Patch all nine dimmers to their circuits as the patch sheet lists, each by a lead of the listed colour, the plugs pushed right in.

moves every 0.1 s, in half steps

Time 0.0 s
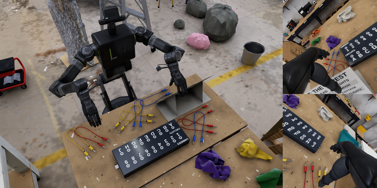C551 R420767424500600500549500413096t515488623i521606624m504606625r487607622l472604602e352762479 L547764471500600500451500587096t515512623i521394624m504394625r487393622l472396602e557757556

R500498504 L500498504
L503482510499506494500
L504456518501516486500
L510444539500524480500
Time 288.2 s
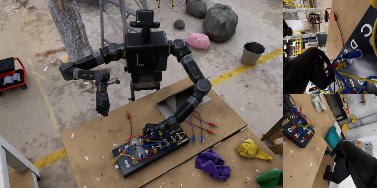C551 R431758426462591483541500409017t517525607i517570608m506543575r490540567l478539560e373736493 L495811411444562446569499427003t518467607i518442608m506454562r490457556l478458551e589757470

L500510504e504534516
L502510502
L502510502
L502510504
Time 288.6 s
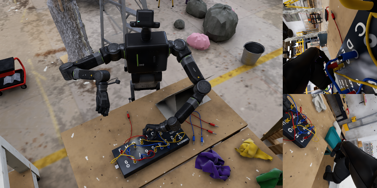C551 R431758426462591483541500409017t517525607i517570608m506543575r490540567l478539560e373736493 L495814411441558444569499427003t518467607i518442608m506454562r490457556l478458551e590762472

L502508504e497516506
L504506504t501491496i502509495m500501501e499518508
L507504507
L509502509t501489495i502511494
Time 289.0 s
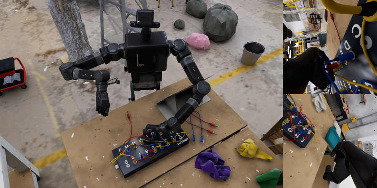C551 R431758426462591483541500409017t517525607i517570608m506543575r490540567l478539560e373736493 L496815411441559444568499427003t517467607i519442609m506455563r490457556l478458551e590764473

L507498507t501487493i502513492
Lt502486492i503515491
L502498504t502485491i502516490
Lt502483490i500517489
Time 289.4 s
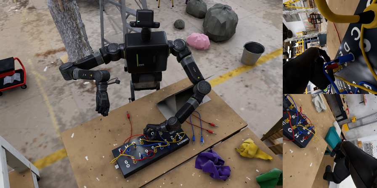C551 R431758426462591483541500409017t517525607i517570608m506543575r490540567l478539560e373736493 L496815412442559444569499427003t517467607i520442609m506455563r490457556l478458551e591764474

Lt502485492i502516490
Lt503483491i504517489
Lt503482490i504518488
L505502506502500498500t503481489i504519487
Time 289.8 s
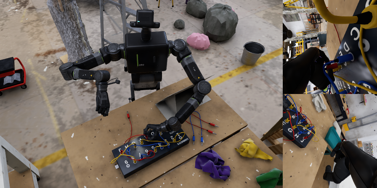C551 R431758426462591483541500409017t517525607i517570608m506543575r490540567l478539560e373736493 L496816412442559444569499427003t516467607i518442609m506455563r490457556l478458551e591764474

L509510509507500493500
L511522511513500491500
L509534507515500488500
L509546505511500489500
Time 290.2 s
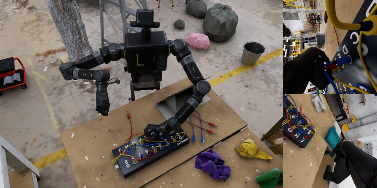C551 R431758426462591482541500409017t517525607i517570608m506543575r490540567l478539560e373736493 L497818413445566449568500427002t513466606i518442609m506455563r490457556l478458551e589763472

L506552503
L506548503
L507540505
hold
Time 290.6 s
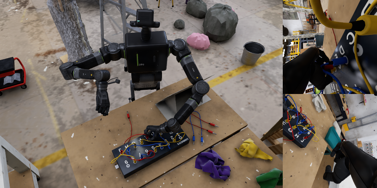C551 R431758427462591482541500409017t517525607i517570608m506543575r490540567l478539560e374736493 L498820413446567449568500427002t511466605i518442609m506455563r490457556l478458551e588764472

L505536506
hold
L505536506
L505542506
L505546506
L505544506
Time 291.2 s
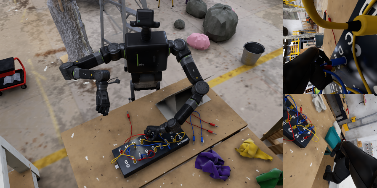C551 R431758427462591482541500409017t517525607i517570608m506543575r490540567l478539560e374736493 L498821413446567449568500427002t511466605i518442609m506455563r490457555l478458551e587764472

hold
hold
L502528504502500500500t509483492i504519488
L502516504500500500500t507489495i502512492m500500502r500501502l500501501e502502502
L502506502t506499500i500500497m500501507r500501504l501501503
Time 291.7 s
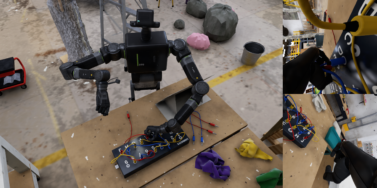C551 R431758427462591482541500409017t517525607i517570608m506543575r490540567l478539560e374736493 L498821413446567449568500427002t511466605i518442609m506455563r490457556l478459551e588764472

L500496502500502498500t505506501i500492498m500500507r500502509l500501506
L498490500505508493500t505507502i499492499m500501506r500501506l500501505
L494482499509516489500t504508502i499493500m500500504r500501504l500501503
L494476497512522485500t503505500i499498500m500500505r500500503l500500502
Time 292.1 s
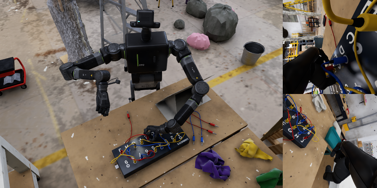C551 R431758426461591483541500409017t517525607i517570608m506543575r490540567l478539560e374736493 L498820413446571455564499423013t517473607i517433607m507456569r490459563l478460557e585761470

L494474497512524485500t502503499m500500506
L496482498509516489500t500499499m499500506r500500502l501500502
Lt499498499m500500501r500501502
L504496504502502498500t499498500m500500499
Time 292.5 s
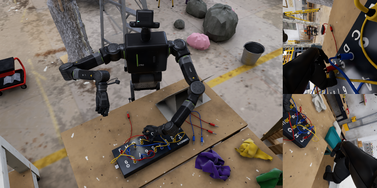C551 R431758426462591483541500409017t517525607i517570608m506543575r490540567l478539560e374736493 L497817413447577465555500416014t518474606i517433607m506457576r490460566l479460559e579757466

L504496502
hold
Lr500499499
hold
